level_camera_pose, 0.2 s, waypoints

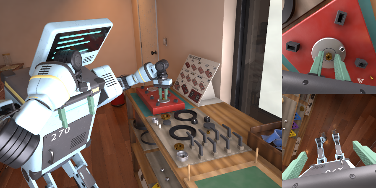R -251 329 724, 0 100 0, -60 0 -80, 110. L 106 506 1334, 0 100 0, -88 0 47, 25. Base. Camera 1479, -3 33 94, 100 8 0
R437582431500600500440500420110 L526627584500600500412500547025 B500500500

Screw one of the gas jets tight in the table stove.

L527626584499600500402499522025 B500500501
